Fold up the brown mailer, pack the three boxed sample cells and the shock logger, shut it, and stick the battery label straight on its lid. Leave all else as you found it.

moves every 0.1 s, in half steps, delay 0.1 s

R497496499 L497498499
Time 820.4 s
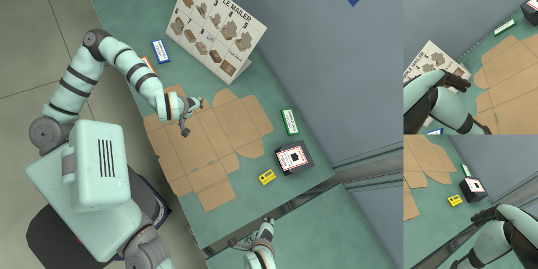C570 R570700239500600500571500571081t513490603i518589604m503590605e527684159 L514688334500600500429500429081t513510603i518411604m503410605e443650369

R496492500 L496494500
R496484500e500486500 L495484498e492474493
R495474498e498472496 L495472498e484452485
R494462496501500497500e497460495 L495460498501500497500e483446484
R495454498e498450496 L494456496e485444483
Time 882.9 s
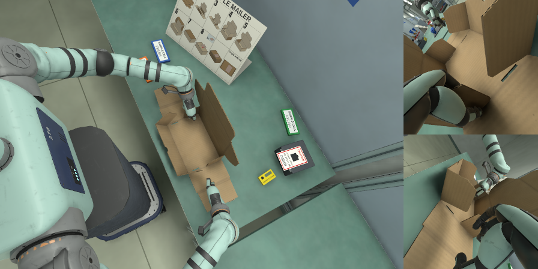C570 R541728273508596527475476594026t513512591i513564591m505537562e498681191 L517738354509600505457499590000t511469604i515459605m503457605e435681376

R559522479487502519500t500504500
R557538466490504511500
R553550462493506503500i500499500
R534548477495504498500t500499500
R513540498t500501499i500496499m500500499
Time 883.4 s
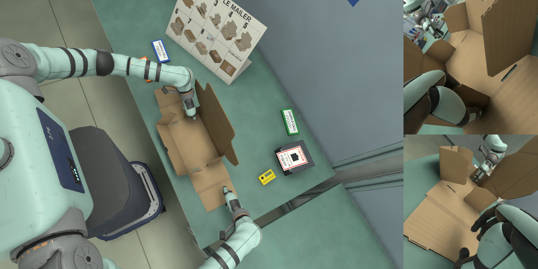C570 R555737265496598518481482596019t513517591i514561591m505537562e505679200 L517738354509600505457499590000t511469604i515459605m503457605e435681376

R503526507t501501500i500501500m501500500
R500514509i500501500m500500501
R499506512m500500501
R499502516
R500500513
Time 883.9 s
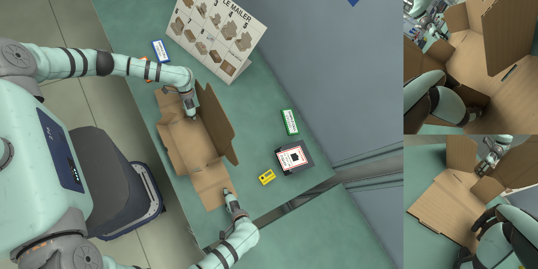C570 R554742266497598517481483597018t514518591i514560591m505537563e504681202 L517738354509600505457499591000t511469604i515459605m503457605e435681376

hold
R503502505
hold
R503500505t500502499
R502494508503502501500
R500488509505502502500
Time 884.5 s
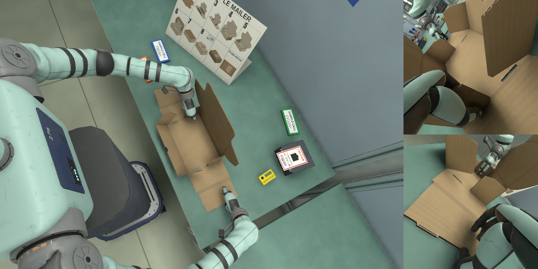C570 R554742267498598518481482597019t514517591i514561591m505537563e504681202 L517738354509600505457499591000t511469604i515459605m503457605e435681376

R500484509508500503500
R501480511508500503500
R501476511511500504500t501504498
R500472513515500504500
R497468517517500503500
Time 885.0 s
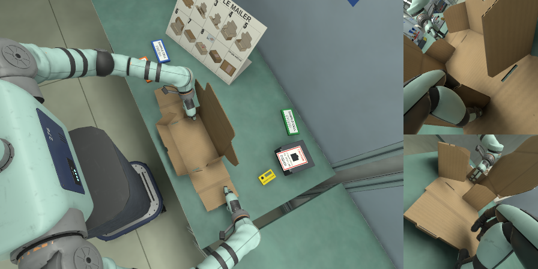C570 R554735268495596527482473594020t513516591i514561591m505537563e503681200 L517738354509600505457499590000t511469604i515459605m503458605e435681376

R494466520518500505500t501505498
R493468528520504504500
R491470533521508503500t502505498
R485472538517512503500
R481474544511516504500t501504501
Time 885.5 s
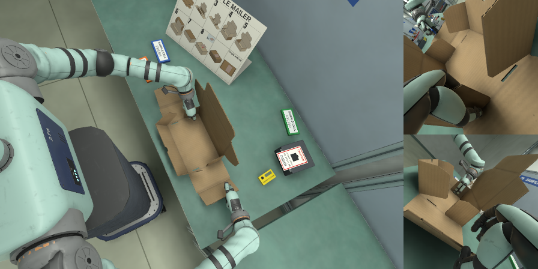C570 R551726272495591542486458590017t513519588i514561591m505537563e501682198 L517738354509600505457499590000t511469604i515459605m503458605e435681376

R477464549496512502500t502502502
R475456545482506500500
R489462514478506500500t501498502
R504478480476510500500t499497501
R512488459478514500500t499497501
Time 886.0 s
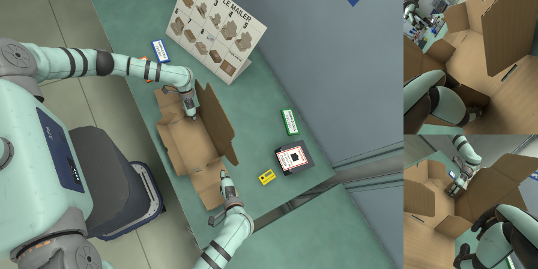C570 R546717279499595532495468595015t515521590i514561591m505537563e501679193 L517738354509600505457500591000t511469604i515459605m503457605e435681376

R513492447480518500500
R511496439481520502500
R510498438482520504500
R509498463490512502500
R506500490
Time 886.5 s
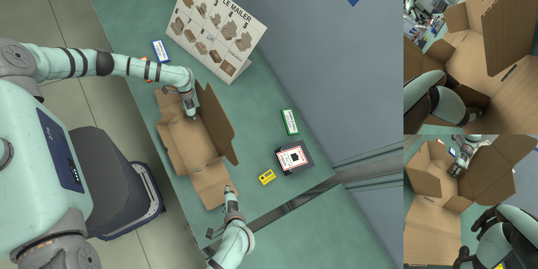C570 R548715263502599514512486598017t514519591i514561591m505537563e500670181 L517738354509600505457499591000t511469604i515459605m503457605e435681376

hold
R504500505498500501500
hold
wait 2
Rt500498503i500503505m500500503
Rt500491510i500512512m499502517
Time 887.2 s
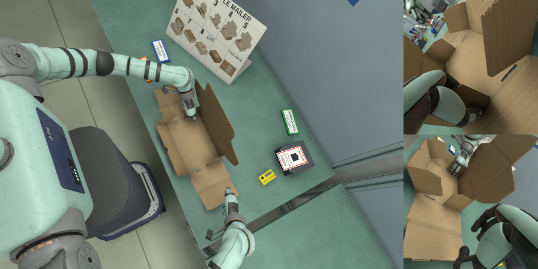C570 R548715262502599514512486598018t514518591i514561592m505537563e500669180 L517738354509600505457499591000t511469604i515459605m503457605e435681376

Rt500480513i501522512m498520534
Rt501475509i503521507m498546537
Rt499480503i504515501m499544523
Rm500530508
Rm500516500
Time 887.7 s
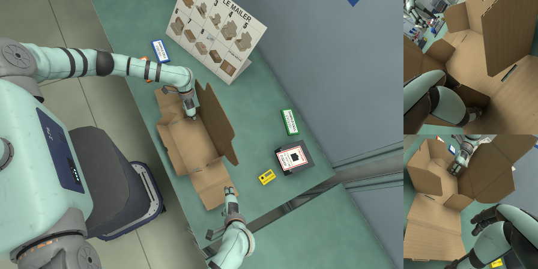C570 R548715262502599514512486598079t514492604i517588604m503579606e500669180 L517738354509600505457499591000t511469604i515459605m503457605e435681376

hold
hold
Rt499500500
hold
hold
R498508468498510505500
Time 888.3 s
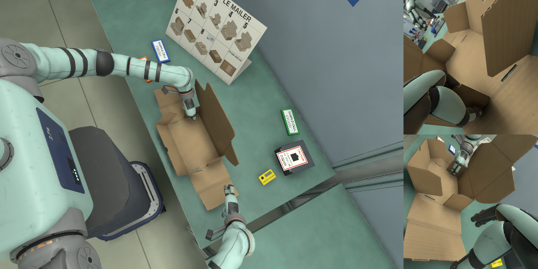C570 R548715262502599514512486598081t513489603i518589604m503590605e500669180 L517738354509600505457499591000t511469604i515459605m503457605e435681376

R492514431499518512500
R487518417498520514500
R489524426498522514500
R493544452499522516500
R497564479500524520500
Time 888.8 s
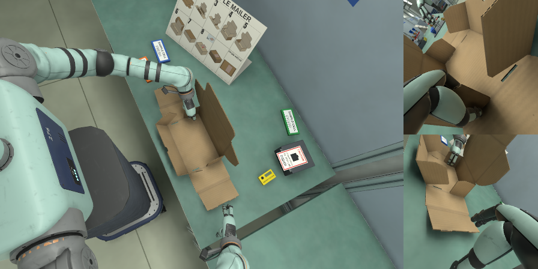C570 R545722243492599513532490594081t513490603i518589604m503590605e490665169 L517738354509599505457499590000t511469604i515459605m503457605e435681376

R498574492499524521500
R496570500500522522500
R484544527507522523500
R471518556511524524500
R466506569511524524500
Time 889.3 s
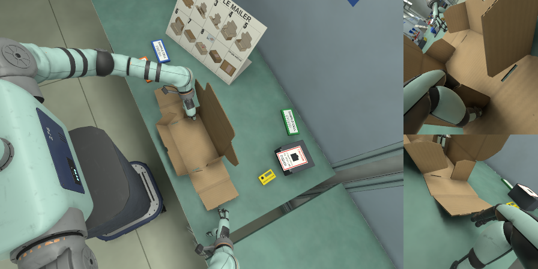C570 R539736248475594521554495584081t513490603i517589604m503590605e488673174 L517738354509600505457499591000t511469604i515459605m503457605e435681376

R464502573513526523500
R462500573513528518500e478528515
R463496571515530513500e469534515
R468486559518530505500i501500500e457534507
R471476547519528498500e439538507
